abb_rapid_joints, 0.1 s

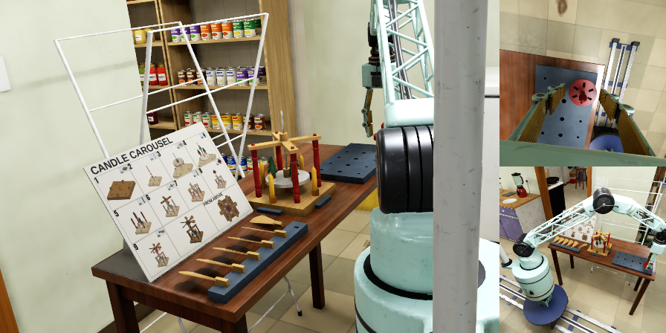R joints 79 55 64 0 61 23, 211 -968 91, 0 2 -100, -97 22 0, 90. Torso joints 25. Base. Camera -14 800 579, 37 -87 -31, -93 -36 -11
MoveAbsJ [79.5,55.5,64.3,0.2,61.3,23.3], vmax, fine, tool0;
g_MoveTo 90.3;
Set_torso [24.6];
Set_base [0.0,0.0,0.0];

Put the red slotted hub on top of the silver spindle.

MoveAbsJ [79.4,55.3,65.7,0.0,59.3,23.5], vmax, fine, tool0;
Set_base [-0.1,-0.1,0.0];
